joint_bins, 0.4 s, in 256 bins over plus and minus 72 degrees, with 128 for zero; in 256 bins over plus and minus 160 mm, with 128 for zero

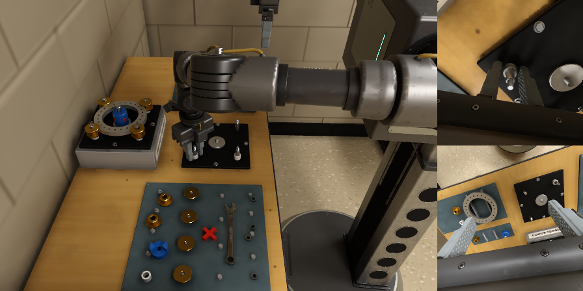R joints 129 25 -96 135 -71 32 -156, 358 -146 314, 0 0 -100, 0 100 0, 110. L joints 89 0 -114 77 -66 4 123, 538 35 19, 0 0 -100, -71 -71 0, 27. Torso joints 736. Base. Camera 399 752 727, 7 -73 -68, -100 -10 0

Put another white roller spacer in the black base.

128 128 128 128 128 128 128 255 130 128 129 130 127 129 129 82 128 128 128 128
